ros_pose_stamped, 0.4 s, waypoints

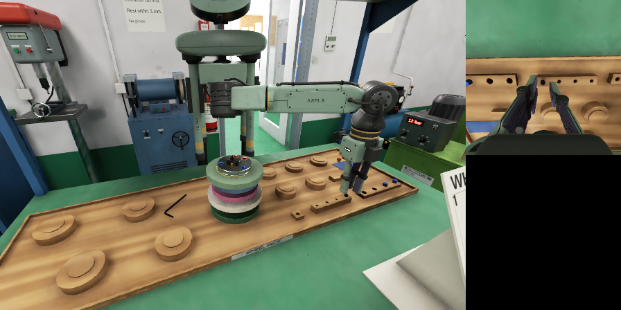R 709 333 66, 0 0 -100, 28 -96 0, 22. Base. Camera 1175 -23 418, -89 6 -45, 7 100 -1
pose: {position: {x: 0.7086, y: 0.3335, z: 0.0662}, orientation: {x: 0.990, y: 0.142, z: -0.001, w: 0.001}}
gripper: {position: 0.0220}
base: {forward: 0.0000, left: 0.0000, turn_left: 0.000}

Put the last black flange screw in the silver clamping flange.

pose: {position: {x: 0.7082, y: 0.3321, z: 0.0496}, orientation: {x: 0.990, y: 0.142, z: 0.000, w: -0.001}}
